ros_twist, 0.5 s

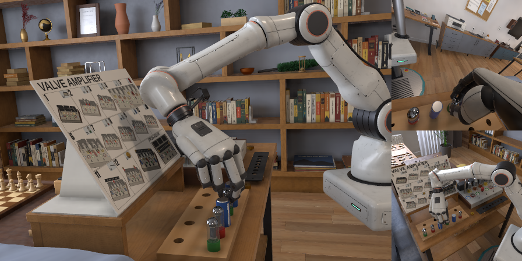R 549 182 855, -18 -11 -98, -52 85 0, 14, tips 21 49 176, 33 84 178, 8 84 177, -14 57 90, -30 55 81. Base. Camera 700 1028 1178, -10 -98 -20, -99 12 -6

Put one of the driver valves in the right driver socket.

twist: {linear: {x: 0.000, y: 0.000, z: 0.011}, angular: {x: 0.00, y: 0.00, z: 0.00}}
gripper: {position: 0.000}
thumb: {thumb_x: 0.000, thumb_y: 0.000, thumb_z: 0.000}
index: {index_x: 0.000, index_y: 0.000, index_z: 0.000}
middle: {middle_x: 0.000, middle_y: 0.000, middle_z: 0.000}
ring: {ring_x: -0.001, ring_y: 0.002, ring_z: -0.014}
little: {little_x: -0.001, little_y: 0.004, little_z: -0.012}
cmd_vel: {linear: {x: 0.000, y: 0.000}, angular: {z: 0.000}}
